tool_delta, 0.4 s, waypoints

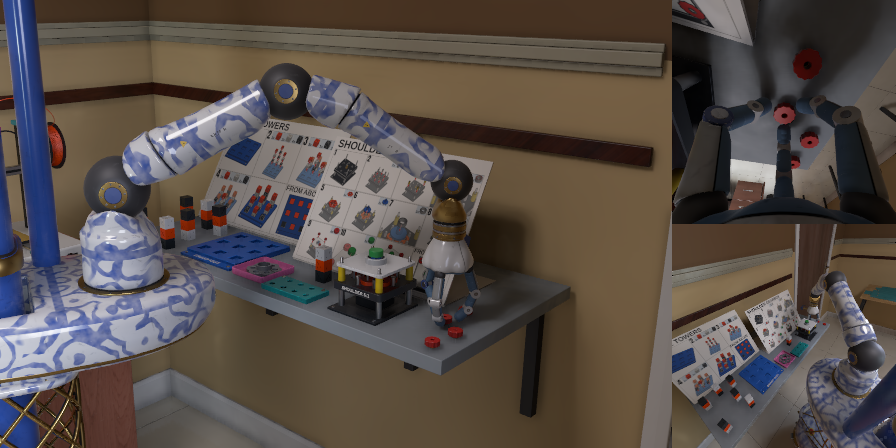R 204 565 1328, 0 100 0, 54 0 -84, 33, tips 0 -25 147, 22 12 146, -21 12 146. Base. Camera 583, 0 28 96, 100 0 0

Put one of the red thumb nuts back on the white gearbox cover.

R500500503500500500487t500507500i494497500m506497500 B500500500
